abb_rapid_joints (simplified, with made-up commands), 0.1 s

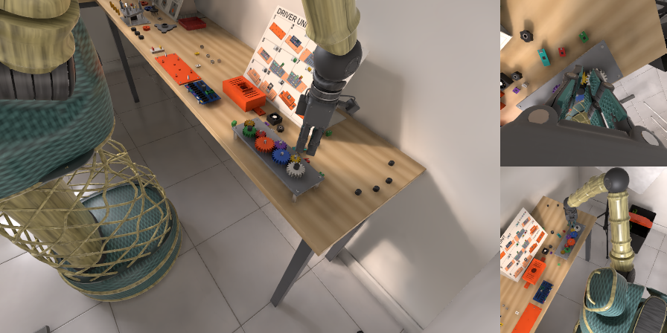R joints 160 27 -21 121 -30 -33 48, 544 -512 128, -1 0 -100, -79 -61 0, 15. Torso joints 562. Base. Camera 128 -789 568, 42 50 -75, 81 -58 7
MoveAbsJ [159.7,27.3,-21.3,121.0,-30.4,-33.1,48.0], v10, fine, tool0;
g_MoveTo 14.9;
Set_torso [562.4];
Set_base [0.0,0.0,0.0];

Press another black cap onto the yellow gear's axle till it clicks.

g_MoveTo 0.5;
Set_base [0.1,0.1,0.0];
